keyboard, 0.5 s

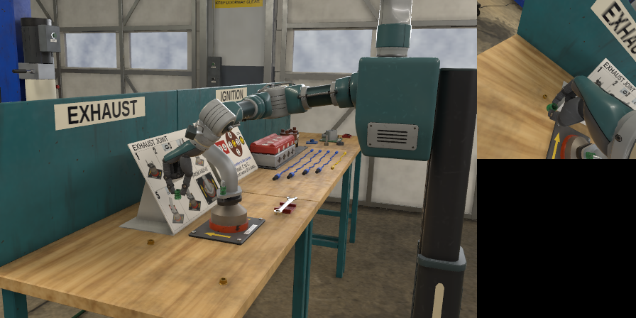R -154 314 1123, -2 100 0, -92 -1 39, 7, tips 15 30 125, 16 59 126, 6 44 65, -10 42 57, -22 41 52. Base. Camera 491, 0 20 98, 100 -2 0

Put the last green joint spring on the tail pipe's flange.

> d92 r83 w54 e3 x7
